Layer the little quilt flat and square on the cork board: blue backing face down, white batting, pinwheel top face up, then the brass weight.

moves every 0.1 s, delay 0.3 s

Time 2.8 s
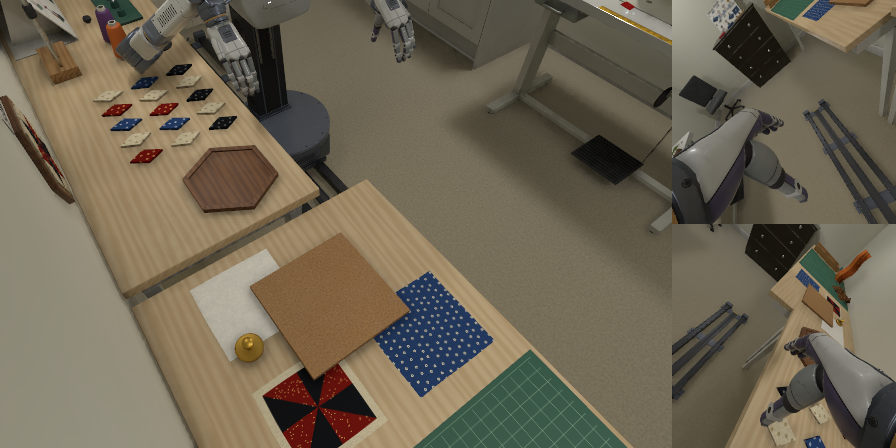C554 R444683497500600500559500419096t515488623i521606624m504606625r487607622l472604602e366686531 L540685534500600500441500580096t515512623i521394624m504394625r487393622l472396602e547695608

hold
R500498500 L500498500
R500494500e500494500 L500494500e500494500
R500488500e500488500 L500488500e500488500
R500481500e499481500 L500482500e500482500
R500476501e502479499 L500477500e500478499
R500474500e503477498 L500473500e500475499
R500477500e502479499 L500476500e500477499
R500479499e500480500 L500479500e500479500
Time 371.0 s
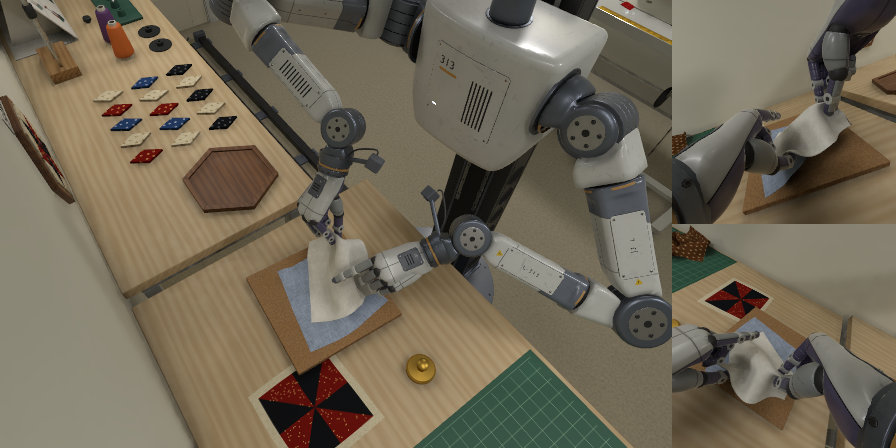C554 R504689376526595483424510435000t515537625i516553626m506545563r490543556l478542551e459606456 L520700360446583512575541553031t518463625i524379617m506456574r490460566l479461560e639686334

Lt501500500
hold
Li499503502
Li498506503
Li499506503
Li501506503
Li503506503
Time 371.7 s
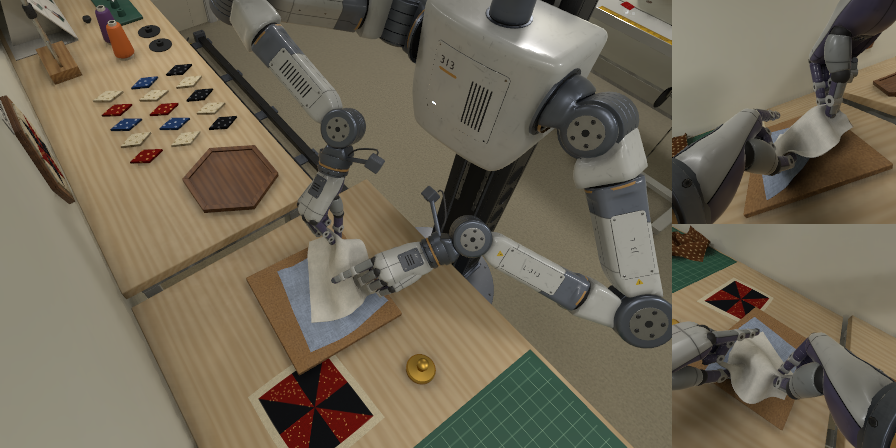C554 R504689376526595483424510435000t515537625i516553626m506545563r490543556l478542551e459606456 L519700360446583512575541553030t519464625i522383619m506456574r490460566l479461560e639686334

Li503507503
Li503507503
Lt499499499i501507502
Lt499498499i500507502
Lt499497499i499507502
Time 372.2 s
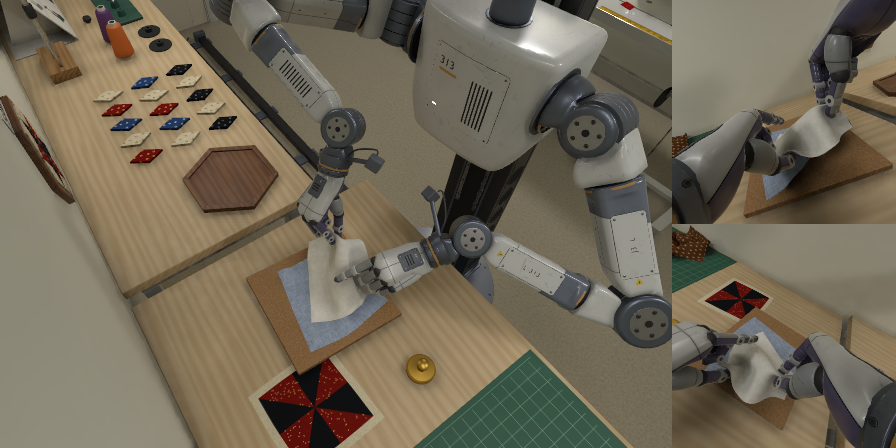C554 R504689376526595483424510435000t515537625i516553626m506545563r490543556l478542551e459606456 L519700360446583512575541552024t519464625i525394624m506456574r490460566l479461560e639686334

Li499507501
Li499507502
Li499507501
Li499507501
Li500507501
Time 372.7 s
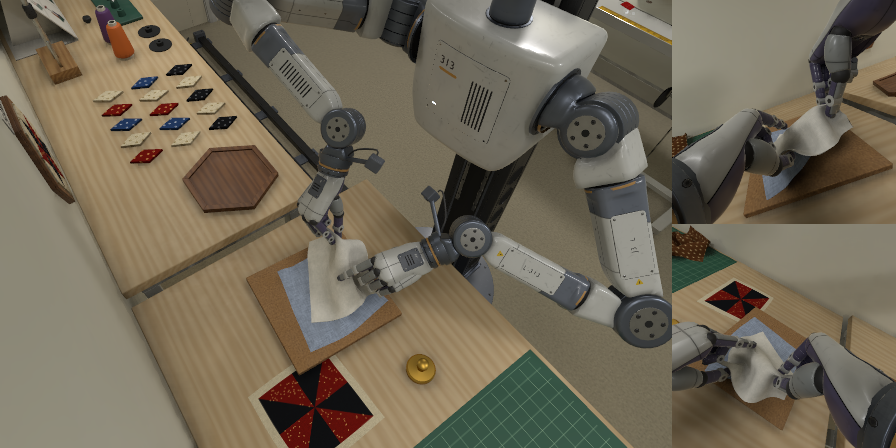C554 R504689376526595483424510435000t515537625i516553626m506545563r490543556l478542551e459606456 L519700360446583512575541552014t518461624i525407628m506456574r490460566l479461560e639686334

Lt500501500i500507500
Li499507500
Li499507500
Li499507500
Li499507500
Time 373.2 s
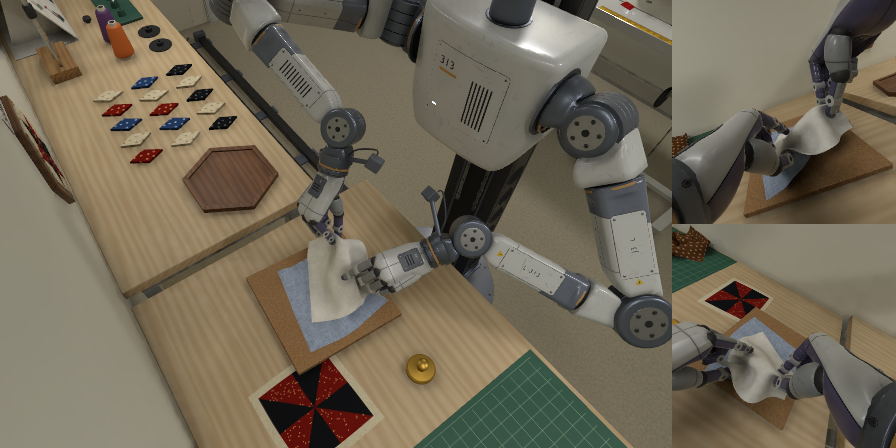C554 R504689376526595483424510435000t515537625i516553626m506545563r490543556l478542551e459606456 L519700360446583512575541552009t518461624i524418629m506456574r490460566l479461560e639686334

Li499507500
Li500507499
Lt500500501i500507499
Li500507499
Lt500501501i499507499
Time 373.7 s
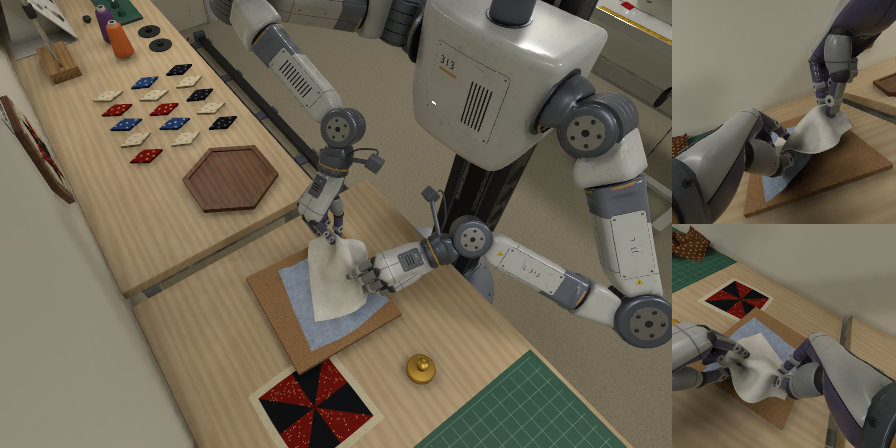C554 R504689376526595483424510435000t515537625i516553626m506545563r490543556l478542551e459606456 L519700360446583512575541552004t518462624i522429629m506456574r490460566l479461560e639686334

Li499507498
Li499507498
Li499506498
Li499506498
Li500506498
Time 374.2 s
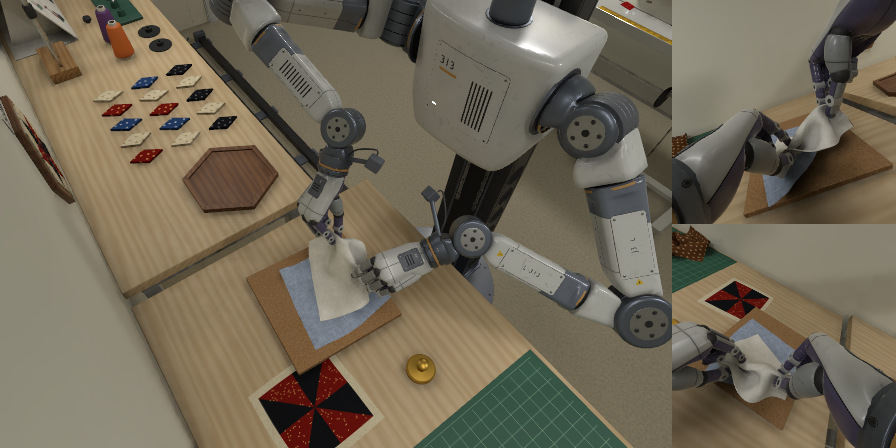C554 R504689376526595483424510435000t515537625i516553626m506545563r490543556l478542551e459606456 L519700360446583512575541552000t518462625i522440626m506456574r490460566l479461560e639686334

Li500506498
Li500506497
hold
Li499506498
Li499506497
hold
Li500505498
Li500506497
hold
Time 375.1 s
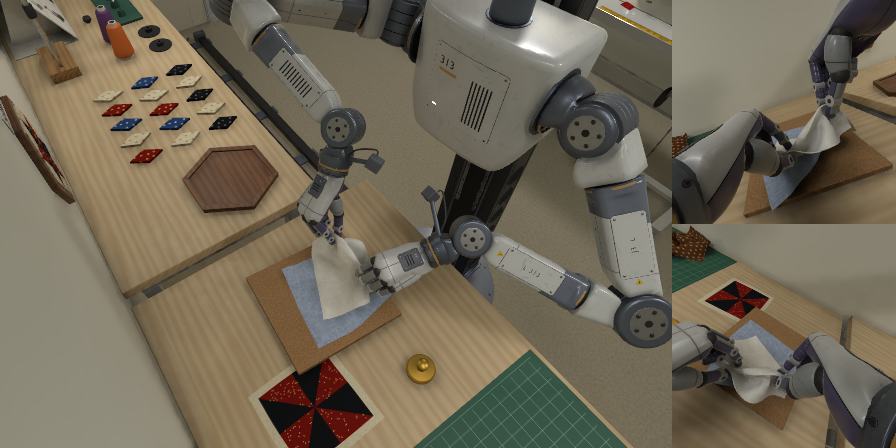C554 R504689376526595483424510435000t515537625i516553626m506545563r490543556l478542551e459606456 L519700360446583512575541553000t517466626i521448623m506456574r490460566l479461560e639686334

R501501501
R503503502501501500500 L501501500i499506497
R505506504
R507509506501502500500e501503492 L501501499500500499500
R508511507501502501500 L500501499501500499500
R509512506500502501500 L500501499501500499500i500506497
R509512506501502501500 L501501500501500499500
R508512506501503500500
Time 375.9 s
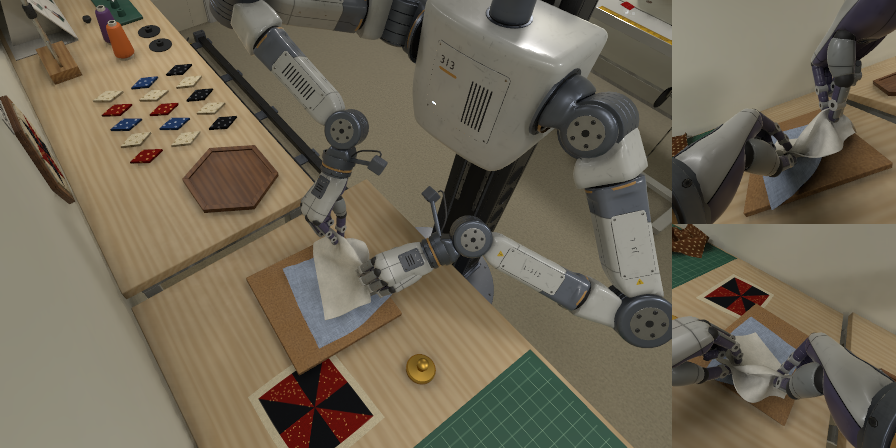C554 R506692378526595484423510437000t515537625i516553626m506545563r490543556l478542551e459607453 L520700360446584512575540553000t517467626i521449622m506456574r490460566l479461560e639686334

R507512506 L500501500501500499500
R506512506501502501500 L500501500501500499500i499506497
R506512506501502501500 L500501500501500498500
R506513506501503501500
R506514506 L501501500501500499500
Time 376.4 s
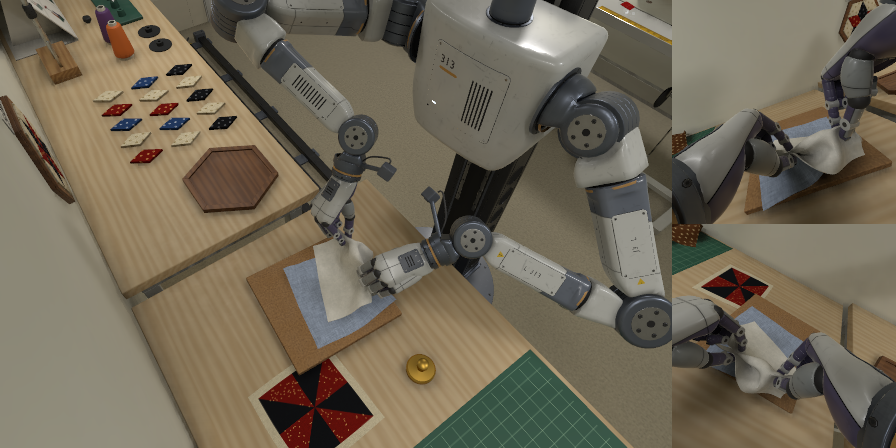C554 R510698381525596484421510440000t515537625i517553626m506545563r490543556l478542551e460612448 L520701360448584514575538553000t517467626i521449622m506456574r490460566l479461560e639686333

R506513505501502501500 L501501500501500499500
R505513505501503501500
R504512504 L501501499501500499500
R502510503500502500500 L501501499501500499500
R501507502
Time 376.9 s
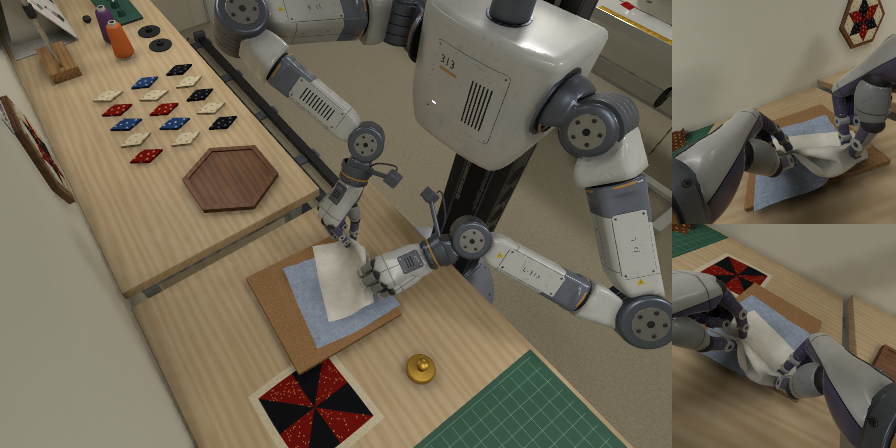C554 R512704383522596485418510443000t515537625i517553626m506545563r490543556l478542551e460618444 L520701360450585515576536554000t517467626i521449622m506456574r490460566l479461560e639685333

R501504502501501500500 L500500499500500499500
Li500506497
R500501501
hold
hold
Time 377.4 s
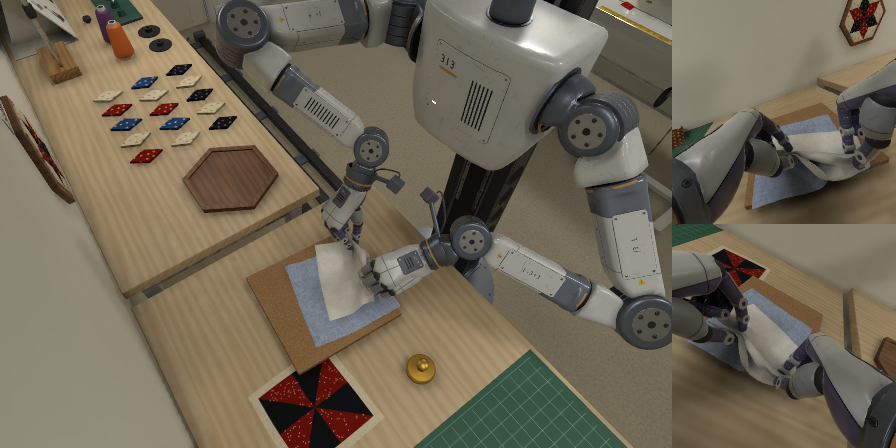C554 R513708384522596485417510446000t515537625i517553626m506545563r490543556l478542551e461620442 L520701360451586516577534554000t517469626i521451621m506456574r490460566l479461560e638685332

R500500501500500500500t502517494i503483494
Rt501509496i501492497m500499503r500499502l500500501
Rt500498499i498507500m500499506r500499504l501498505
Rt499492499i497514500m500498508r500498508l501497506
Rt499493499i497517499m500499508l500498506
Rm500500506r500499505
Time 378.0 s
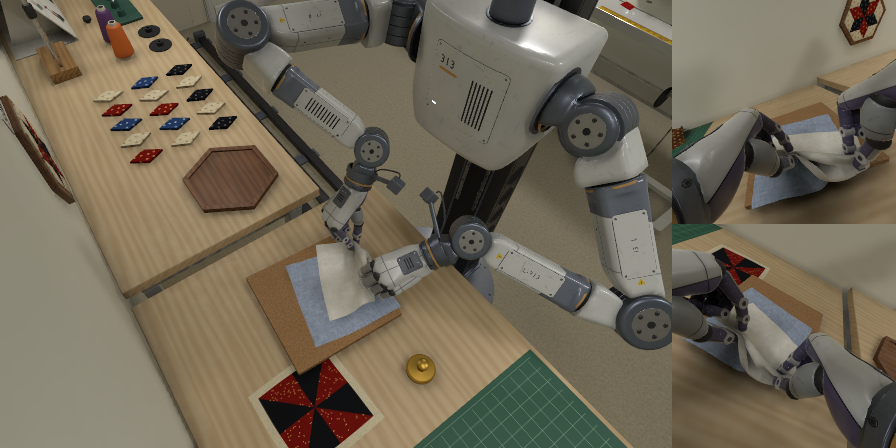C554 R513708384522596484417510446000t516535625i518551626m506544565r490542557l478542552e461620442 L520701360451586516577534554000t517469626i522451621m506456574r490460566l479461560e638685332

Ri500504499m500500502l500500502
Rm500501501
hold
hold
hold
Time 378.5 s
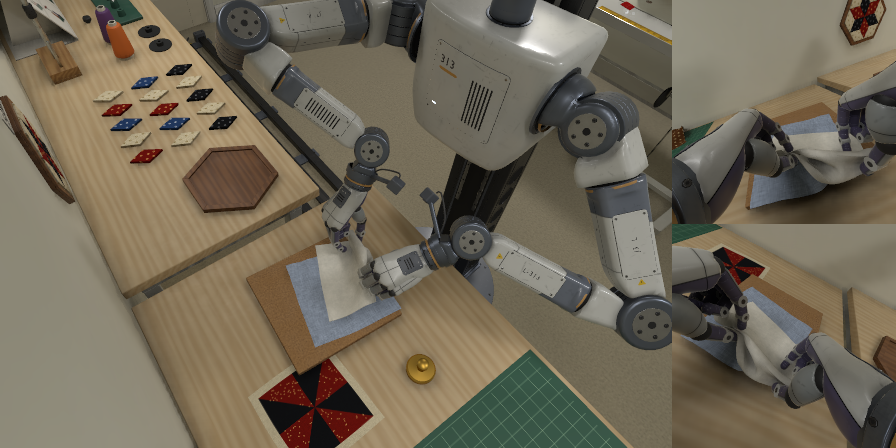C554 R513708384522596485417510446013t515528624i516567625m507544574r490540566l479539559e461620442 L520701360451586516577534554000t517469626i522451621m506456574r490460566l479461560e638685332

R499495501
R498489503499499499500e500489507
R498482505498498499500
R497478506498498499500
R495476507498498498500
R491476506497498498500
R488478506497497498500
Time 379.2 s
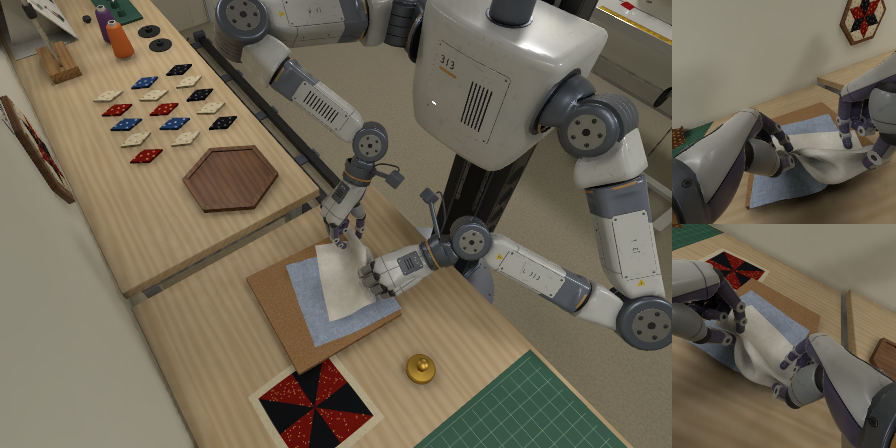C554 R513702386523596483418510444013t515528624i516567625m507544574r490540566l479539559e460615447 L520701360451586516577534554000t517469626i522451621m506456574r490460566l479461560e638685332

R486479506497497498500
R485482505498498498500
R485484504498499498500
R488488503
R491492503499499499500
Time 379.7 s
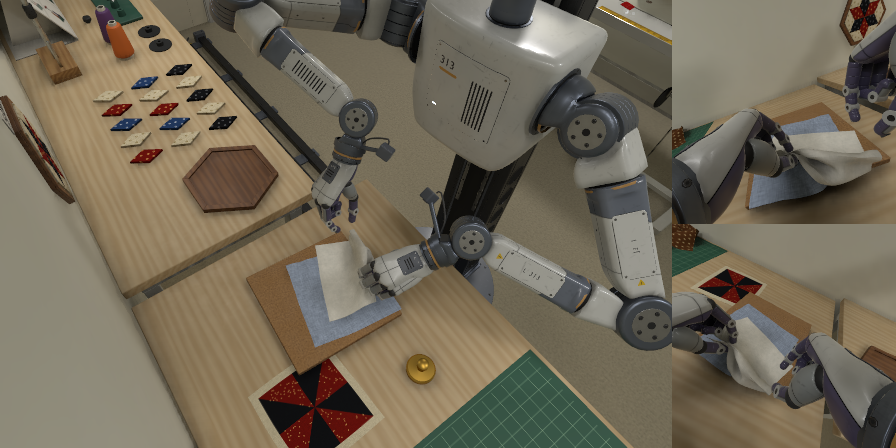C554 R508692389526594480420510441013t515528624i516567625m507544574r490540566l479539559e457608463 L520701360451586516577534554000t517469626i522451621m506456574r490460566l479461560e638685332

R495496502
hold
hold
hold
L499497500
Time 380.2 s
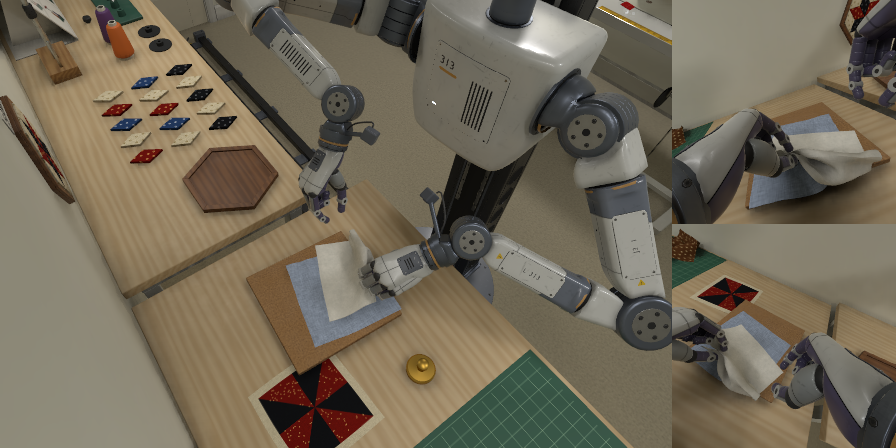C554 R503687390528593479421510439013t515528624i516567625m507544574r490540566l479539559e457606471 L520701360451586516577534554000t517469626i522451621m506456574r490460566l479461560e638685332

L498494500501500499500
L496489499501500498500e490495492
L495487498501500498500
L494486498502500498500
L493487499502500497500
L493486498502500497500
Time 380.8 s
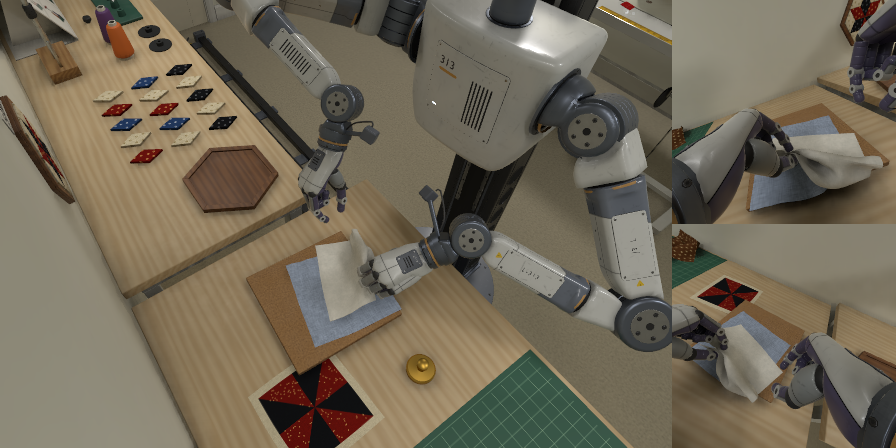C554 R503687390528594479421510439013t515528624i516567625m507544574r490540566l479539559e457606470 L520699359452586516577532554000t517469626i522451621m506456574r490460566l479461560e635684330

L493486497502500497500
L493486497502500497500
L492486498502500497500
L491487498502500497500
L491487498502500497500
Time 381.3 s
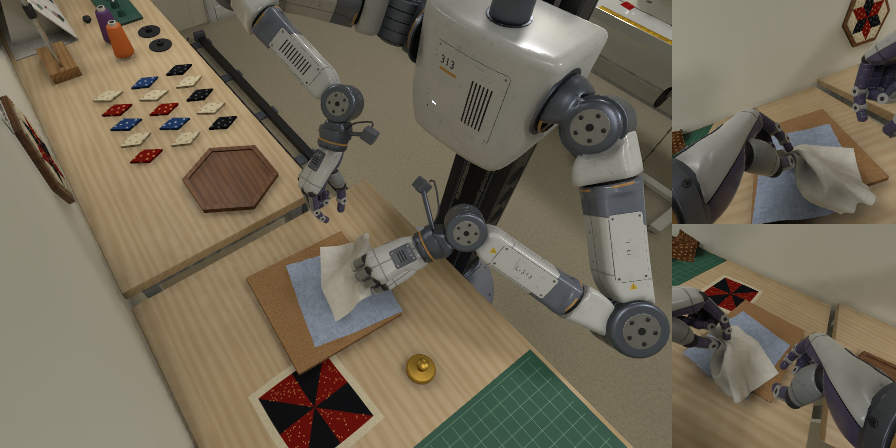C554 R503687390528594479421510439013t515528624i516567625m507544574r490540566l479539559e457606470 L516692358456588519579527556000t517469626i522451621m506456574r490460566l479461560e627682326

L492488498
L493489499501500498500
L494492499501500498500
L496495500
L498498500
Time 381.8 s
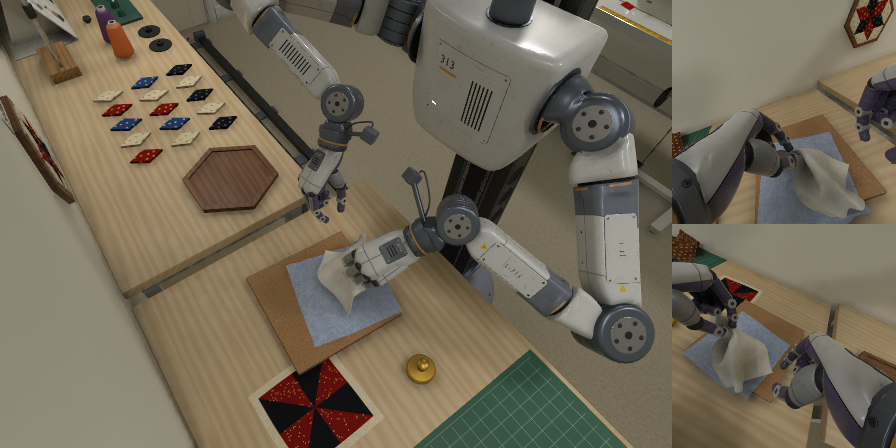C554 R503687390528594479421510439013t515528624i516567625m507544574r490540566l479539559e457606470 L513686358460589522580522556000t517469626i522451621m506456574r490460566l479461560e619680324

hold
hold
hold
L500500500
R499500500 L499497499501500499500
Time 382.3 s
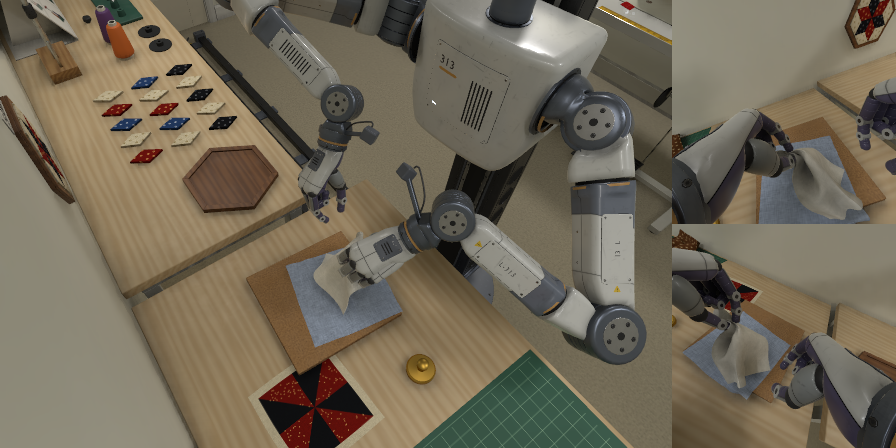C554 R503687390528594479421510439013t515528624i516567625m507544574r490540566l479539559e457606470 L511684358461589523580520556000t517469626i522451621m506456574r490460566l479461560e617680323

R497500501 L498491498
R493500501501500501500 L496484496502500498500
R489500501e502494505 L494478494502500497500e483485490
R487500499502500502500 L494474493503500496500
R486500498 L495474493503500496500
R487501496502500501500 L496475493503500496500
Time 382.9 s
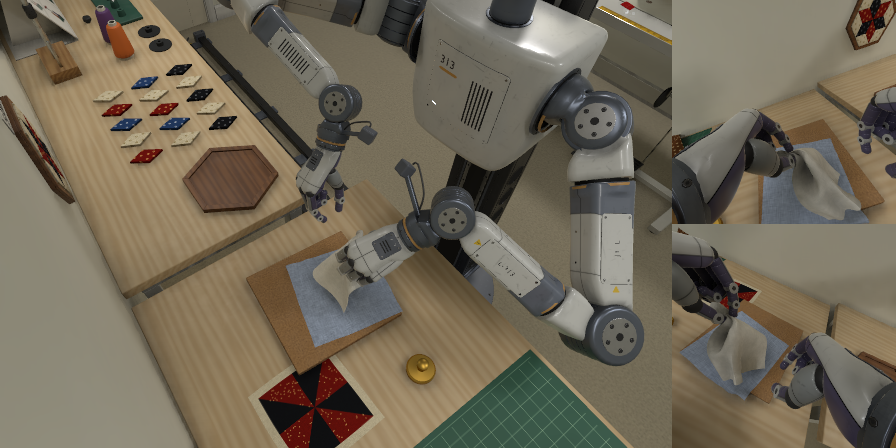C554 R501687390528594480421510439013t515528624i516567625m507544574r490540566l479539559e457606472 L510679356464590525581517557000t517469626i522451621m506456574r490460566l479461560e613677321

R487500494502499501500 L498477492502500496500
R487501490 L500478491501500496500
R486501487501500501500 L504479488500500495500
R486502485501500501500 L507478485499500494500
R485502484 L509480482498500492500
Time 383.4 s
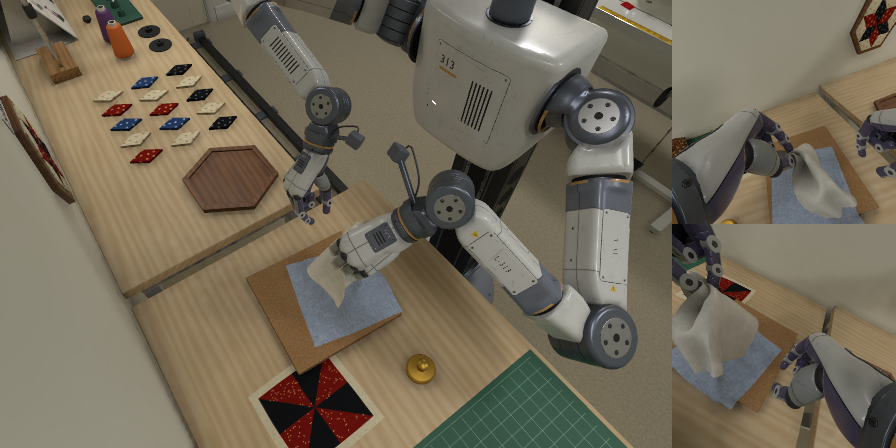C554 R494687388526595483421510439013t515528624i516567625m507544574r490540566l479539559e458604472 L509667353470591528581509557000t517469626i522451621m506456574r490460566l479461560e605669317

R486503483501500501500 L511481480498500492500
R486504482 L513484478498500493500i499505497
R489505483501500501500 L514488478498500495500
R493506485 L514491479
R496506485 L515494480499500499500
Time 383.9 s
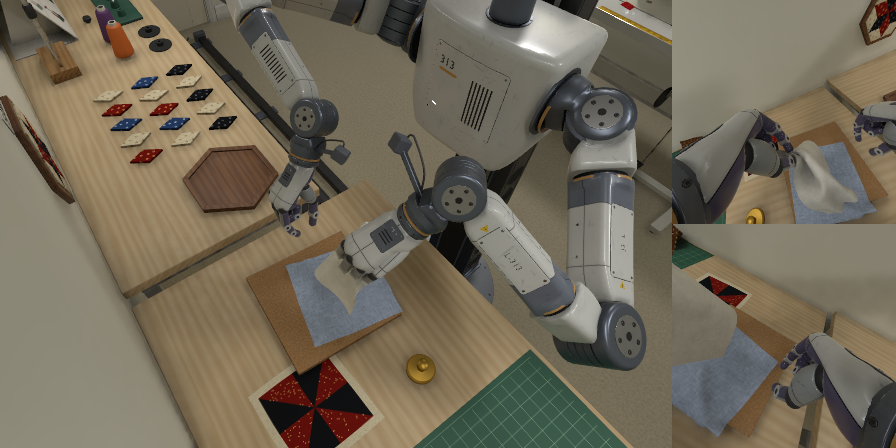C554 R487689379525596484421510439013t515528624i516567625m507544574r490540566l479539559e458604468 L514657343481595526582501557000t517469626i521451621m506456574r490460566l479461560e604660313

R497505484500501500500e503500482 L515495481
R499506483501501500500 L516496481
R501507481502501500500 L516496481
R504509480502502499500 L517497481
R505509479501502499500 L517497480
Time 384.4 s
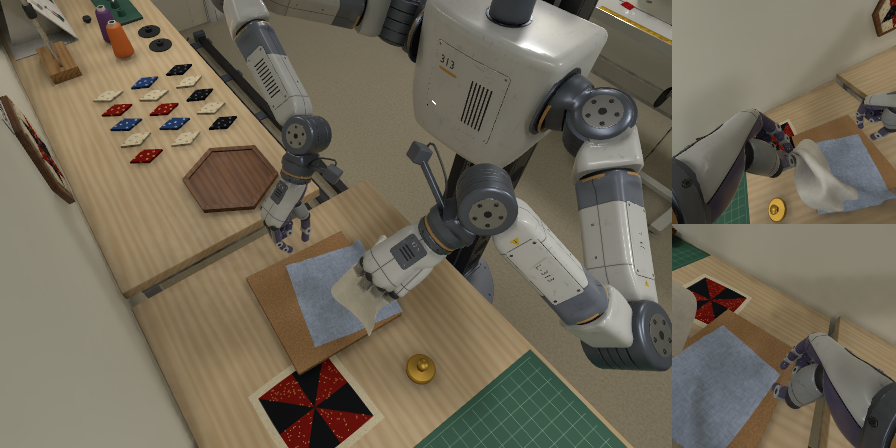C554 R485692372524596485421511440013t515528624i516567625m507544574r490540566l479539559e459604460 L521654334483595524582500557000t517469626i521451620m506456574r490460566l479461560e613657311

R506510480501502499500 L517498480
R507509482501502499500 L516498482
R507507485501502499500 L513498485
R506505489 L509500488
R503503493 L505500492
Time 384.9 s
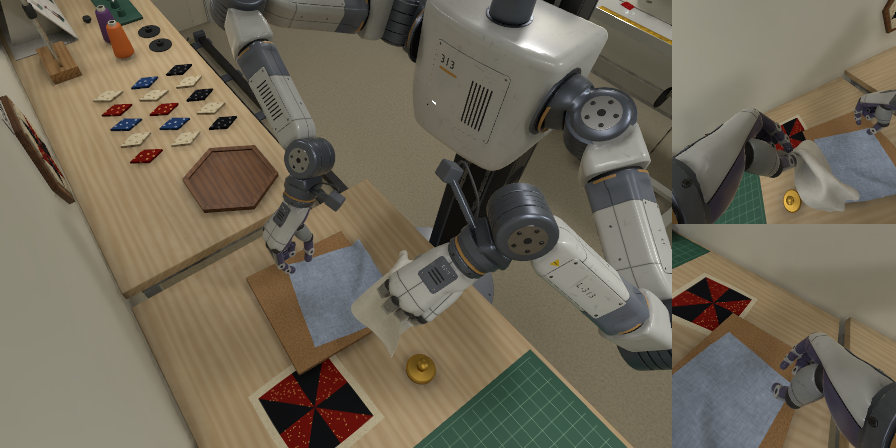C554 R487696363525596487419514443013t515528624i516567625m507544574r490540566l479539559e461607448 L529653325483595524582500557000t517469626i521451620m506456574r490460566l479461560e624655311

hold
hold
hold
hold
hold
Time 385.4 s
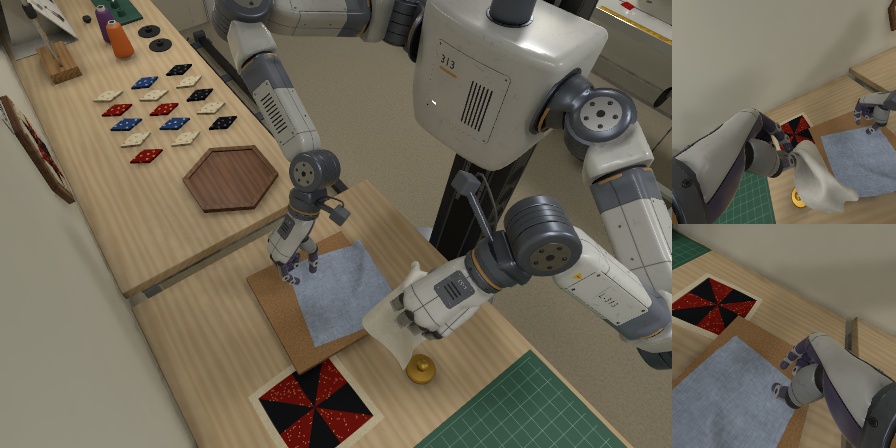C554 R489698359526596488419515443013t515528624i516567625m507544574r490540566l479539559e462609444 L532653321483595524582500557000t517469626i521451620m506456574r490460566l479461560e628654312

hold
hold
hold
hold
hold
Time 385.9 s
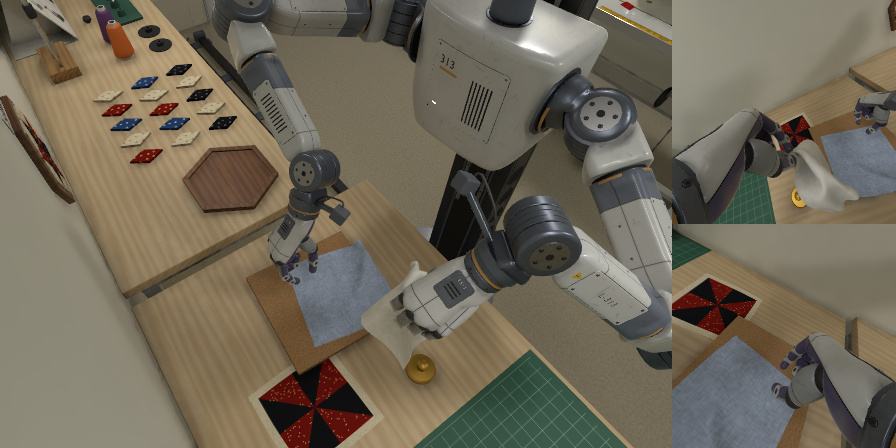C554 R489698359526596487419514443013t515528624i516567625m507544574r490540566l479539559e462609444 L532653321483595524582500557000t517469626i521451620m506456574r490460566l479461560e628654312

R500508501501500499500
R499516501502500498500
R499521502503500497500 L500500500
R499519501502500497500
R501517501
R501514500500500499500
R501510501
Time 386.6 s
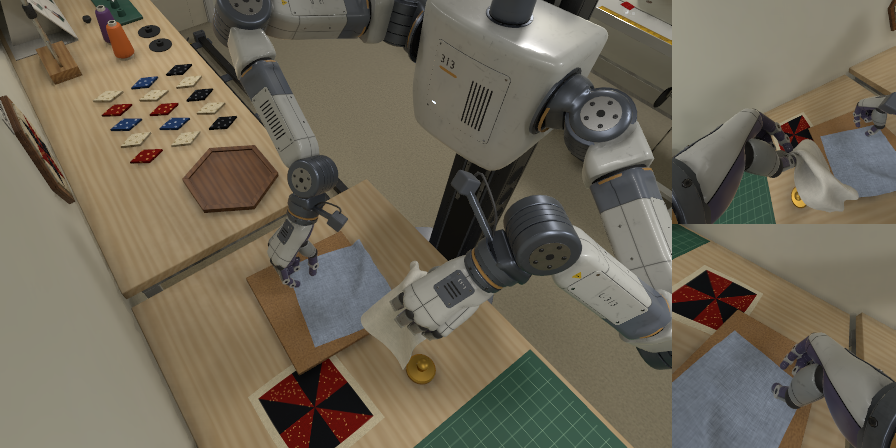C554 R489704360529595490419518444013t515528624i516567625m507544574r490540566l479539559e461613443 L532653321483595524582500557000t517469626i521451620m506456574r490460566l479461560e628654312

R500507501e501501497
R500505500
hold
R501503500i499500501
hold
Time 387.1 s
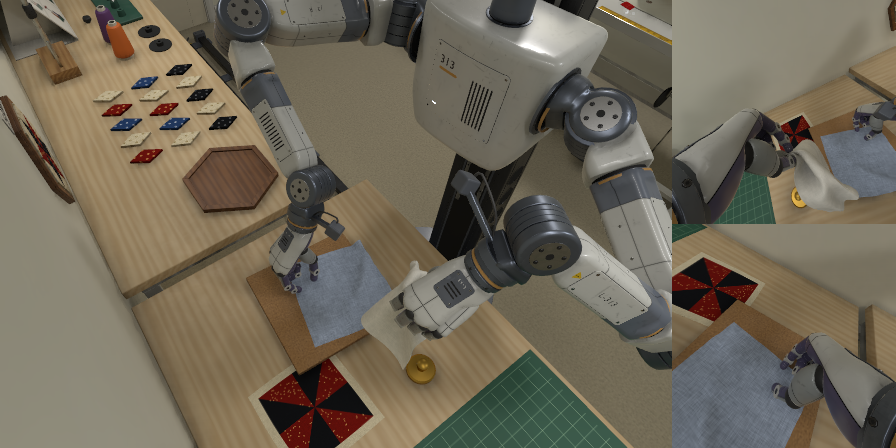C554 R489709360530595490420520444012t515528624i516566625m507544574r490540566l479539559e461615442 L532653321483595524582500557000t517469626i521451620m506456574r490460566l479461560e628654312

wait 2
R501503501
Ri499502501
R499502499
R498502498501499499500
R496503497501498499500i499503500
R495502496500497500500
R494502496500497500500i499506501
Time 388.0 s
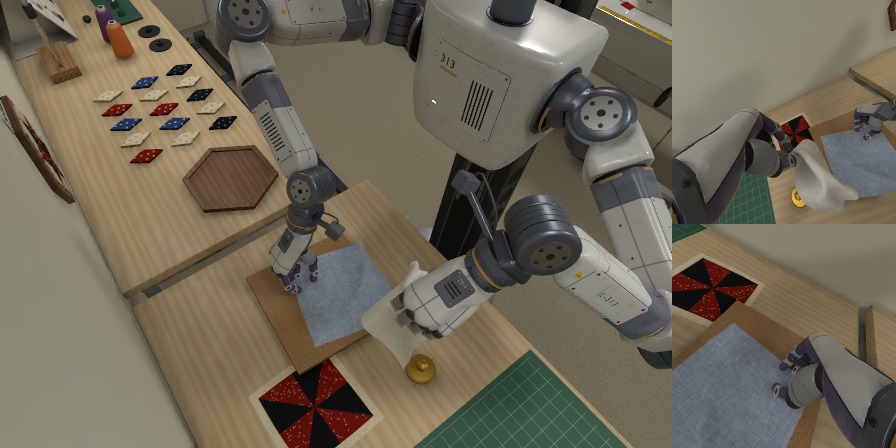C554 R489709360530595490420519444011t515528624i515564626m507544574r490540566l479539559e462615442 L532653321483595524582500557000t517469626i521451620m506456574r490460566l479461560e628654312

R493501496500497500500
R492501496i499507501
R492501496500498500500i499507501
R493502496500497500500
R495502497i499506501
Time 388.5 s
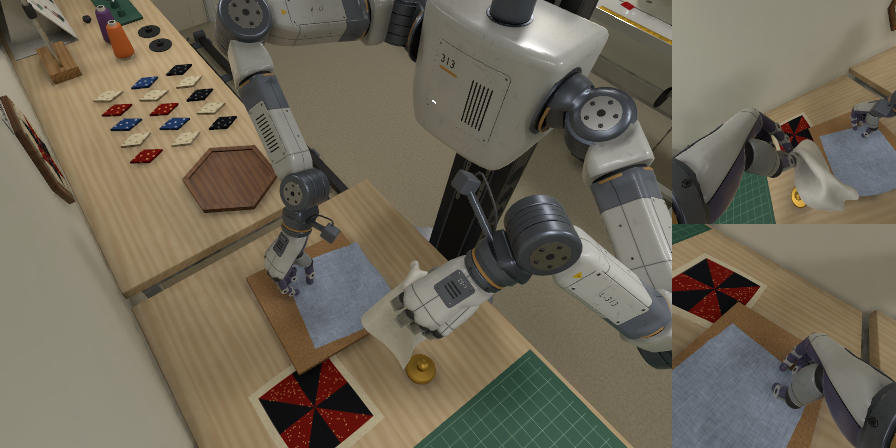C554 R486709358530595492422520440011t515527624i515563625m507544575r490540566l479539559e461615442 L532653321483595524582500557000t517469626i521451620m506456574r490460566l479461560e628654312

R497502498
Ri499506501
hold
Ri499506501
R499502500
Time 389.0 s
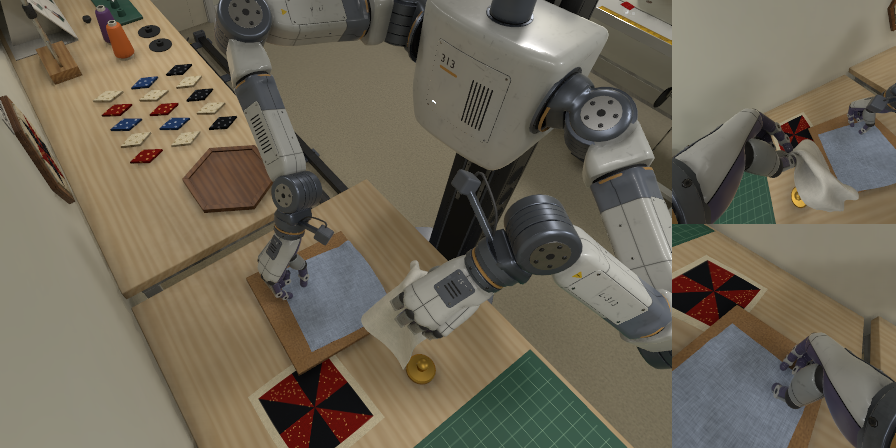C554 R484709357530595492424519438012t515528624i515565625m507544575r490540566l479539559e461615442 L532653321483595524582500557000t517469626i521451620m506456574r490460566l479461560e628654312

R497502499i499507501
R495502498
R494502497501499499500
R493502497
R493502496
R492502496
R493502496i499505501
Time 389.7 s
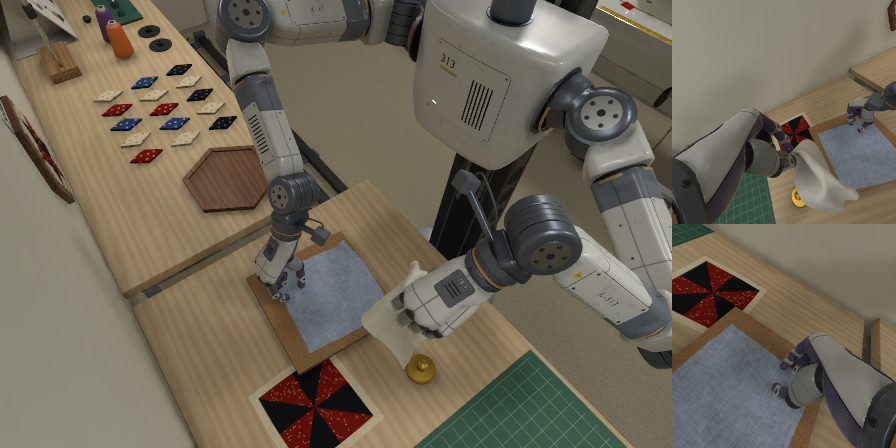C554 R482709356531595493425520437013t515528624i515566625m507544575r490540566l479539559e462615442 L532653321483595524582500557000t517469626i521451620m506456574r490460566l479461560e628654312

R493502497500499500500
R494502497
R494502497
hold
R498502499i499504501
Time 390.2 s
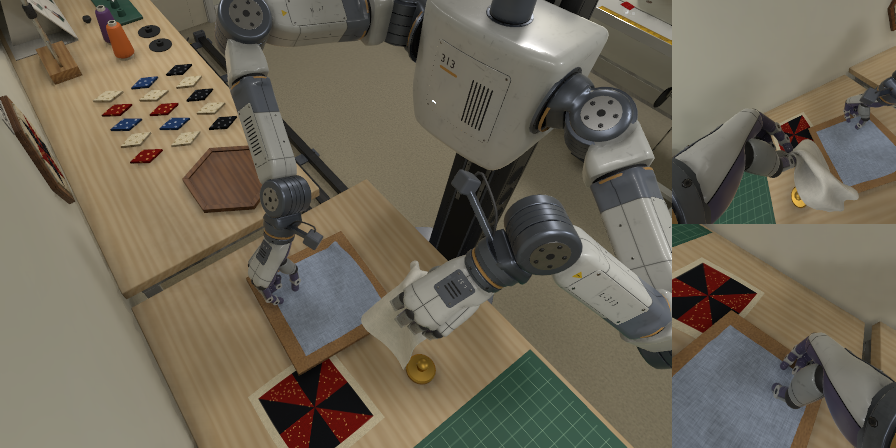C554 R479709354531595493425520436013t515527624i515567626m507544575r490540566l479539559e462616442 L532653321483595524582500557000t517469626i521451620m506456574r490460566l479461560e628654312

hold
R499500500
R499497500i500503501
R500491502
R502482509i500499500
R505473519i500497499
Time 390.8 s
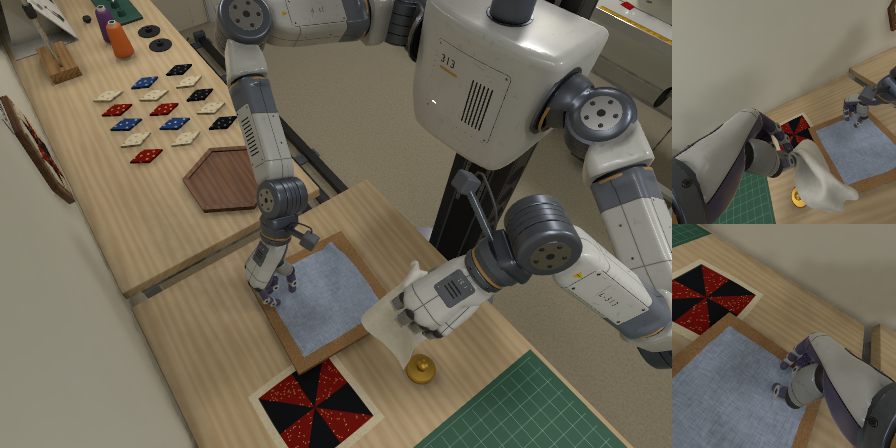C554 R478708353531595493425520437014t515527624i514569626m507544575r490540566l479539559e462616441 L532653321483595524582500557000t517469626i521451620m506456574r490460566l479461560e628654312

R509471530499500501500i500497499
R513473538499500502500i500498499e496477534
R517479541499500502500
R519485539499500502500
R516491529499499501500
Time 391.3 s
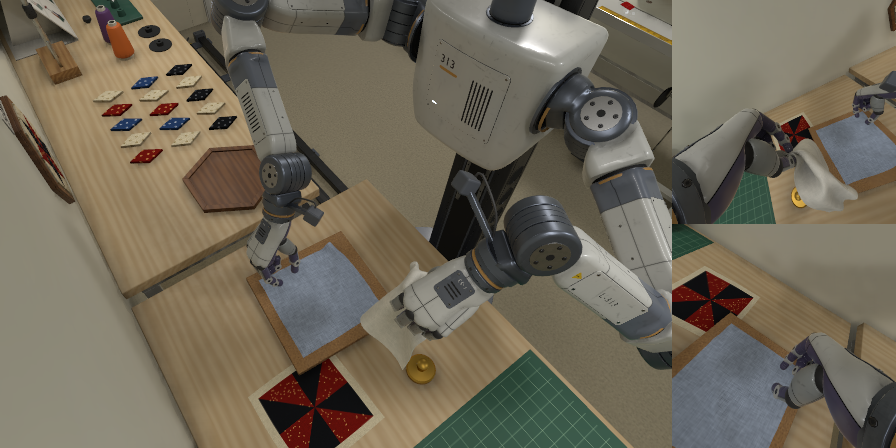C554 R482696366529595492425518437013t515527624i515566625m507544575r490540566l479539559e460607452 L532653321483595524582500557000t517469626i521451620m506456574r490460566l479461560e628654312

R510496519499499501500
R504498509
hold
hold
hold
